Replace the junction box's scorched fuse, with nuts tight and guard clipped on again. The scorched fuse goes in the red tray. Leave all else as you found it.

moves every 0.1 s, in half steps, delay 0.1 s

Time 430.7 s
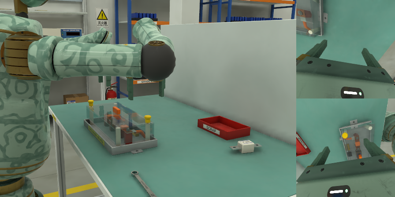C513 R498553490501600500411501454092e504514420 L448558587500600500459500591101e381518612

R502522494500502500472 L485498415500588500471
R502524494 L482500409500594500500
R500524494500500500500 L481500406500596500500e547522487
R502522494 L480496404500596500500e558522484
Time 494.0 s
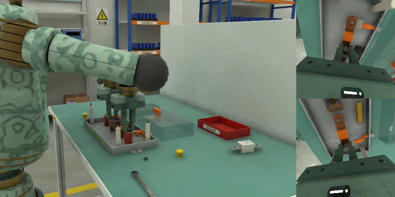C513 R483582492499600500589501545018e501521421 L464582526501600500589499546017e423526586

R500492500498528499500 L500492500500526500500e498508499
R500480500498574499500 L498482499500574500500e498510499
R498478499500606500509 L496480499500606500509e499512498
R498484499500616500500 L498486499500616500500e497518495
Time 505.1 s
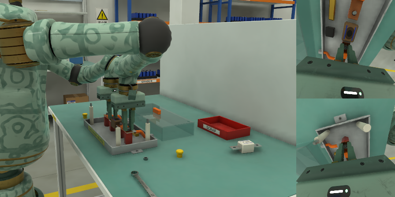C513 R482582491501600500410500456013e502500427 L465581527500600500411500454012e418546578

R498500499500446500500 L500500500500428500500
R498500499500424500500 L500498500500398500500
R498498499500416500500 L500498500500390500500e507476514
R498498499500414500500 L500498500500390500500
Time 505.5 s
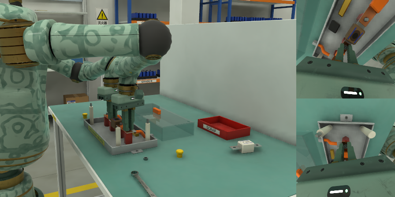C513 R483582491501600500431501428013e503502427 L465581527500600500441500419012e419542581

R498498499500416500500 L499500502500390500500
R498500499499416502500 L499500502500388500500e506474510
R498500499499416502500 L501500502502388501500
R498500499500416500500e500512494 L501500502502388501500
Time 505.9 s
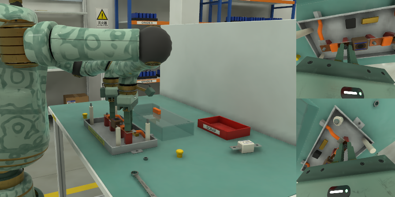C513 R483582491500600500497500400013e503507425 L464581527500600499533499406012e421535583

R498500499500414500500 L501500502500388500500
R499500498499414502500 L501500502500388500500e506478508
R499500498499416502500 L499500504502390501500
R499498498500416500500 L499500504502390501500
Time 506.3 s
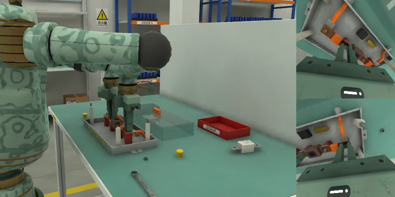C513 R483582492500600501558501418013e502510424 L464581526500600499593499463012e422529585

R499498498500416500500 L499500504500388500500e505474503
R499498498500416500500 L499498504500388500500
R499498496500416500500 L499498504500388500500
R499496496500414500500 L499496504499388502500e506476502
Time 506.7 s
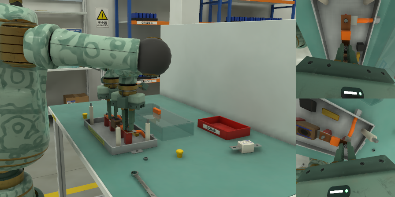C513 R483582492499600501592501462013e502513424 L464581526501600499593499536012e423525586

R501496496498414499500 L499496504501390502500
R501494496498416499500 L499496504502388501500
R501496496500416500500 L499496504500388500500
R501496498500436500500 L499494502500414500500
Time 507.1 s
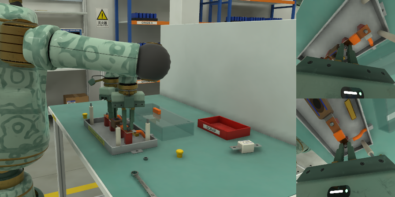C513 R482581492499600500597501526013e502515423 L464581525501600500534500594012e424519586

R501494496498470499500 L498492501502460501500
R501490496 L498488501
R501484496 L498484501
R501478498 L498478499e499492502
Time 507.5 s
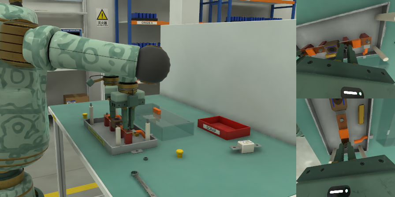C513 R483580492499600500585501553013e502516422 L465580526501600500495500600012e425515586

R499476502 L498476499
R498480501 L498480499
R498490499
hold
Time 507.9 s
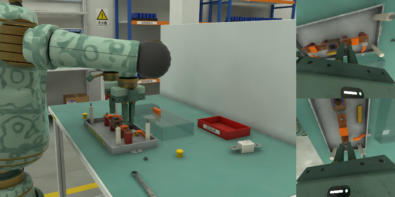C513 R483575492499600499585501552013e502513422 L465575526501600500496500600012e425513587

hold
hold
R501472498500502500500 L500478500
R503450495500510500500 L499456504500502500500
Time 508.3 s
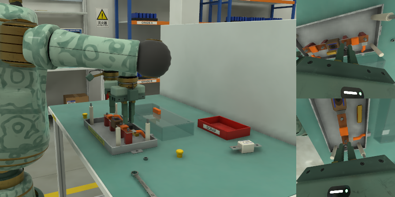C513 R483575492499600499585502552013e502513422 L464574526501600500496500600012e425512587

R515454483500538500500 L489454520500516500500
R530472471500570500500 L476464543499532502500
R538486464500590500500 L463480571499548502500
R543496464500598500500e493472455 L452496591499562502500
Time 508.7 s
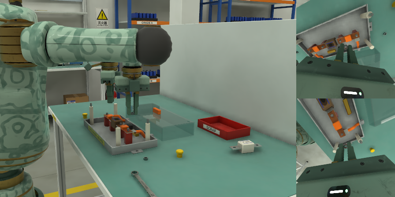C513 R488566487499600500599501516013e502505417 L461565533501600500513500599012e421507591

R543500462500598500500 L448502598500568500500
R545500462498598499500 L450500598502568501500e401526553
R546500460498600499500 L448500596502568501500
R546500460500600500500 L449502592501568502500
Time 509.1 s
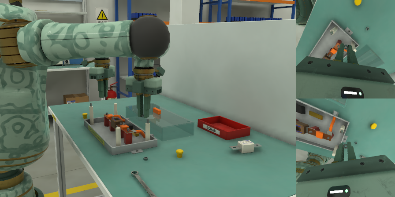C513 R498566478499600501582501443013e500501408 L450565554501600499560500580012e401512605

R543500462501600498500 L457514578501558502500
R541504463499598498500 L467530562502544501500
R535524468500584500500 L479544540502528501500
R527544474500566500500e495510486 L490552522500514500500
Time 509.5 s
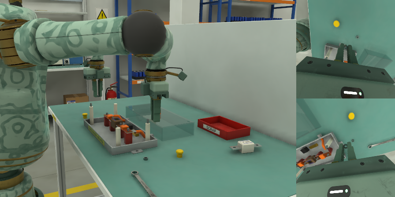C513 R507567470500600501521501402013e498499400 L441570570500600499587500550012e382516610

R519558484500542500500e501518498 L496556509500506500500
R508564494500518500500 L498558501
R503566497 L498560499
R501564498 L498556499
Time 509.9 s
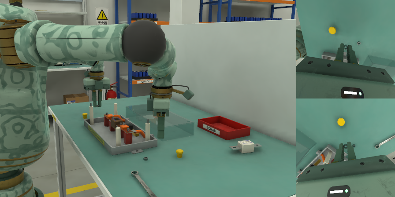C513 R511581467500600501494501400013e498503399 L440583572499600499589501546012e379523609

R499562498 L496552499
R499556498 L498544501
R500538500 L499530502
R500520500 L498514499
